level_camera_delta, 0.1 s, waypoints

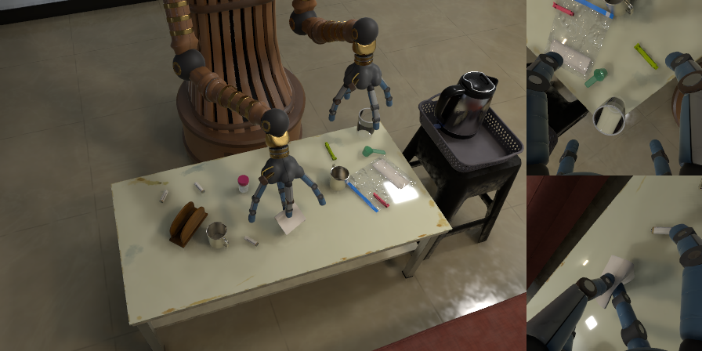R 85 1154 758, 15 84 -52, -23 54 81, 0, tips 0 -12 183, 115 0 177, 0 6 182, -116 0 177. L 352 1076 1128, 10 97 -22, -95 3 -31, 195, tips 0 110 179, 110 0 179, 0 -110 179, -110 0 179. Camera 1240, 1 79 61, 100 -1 0

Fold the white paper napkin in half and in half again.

R510502476468501490500t500523486i502500499m500470483r500500500 L500501500501500501500
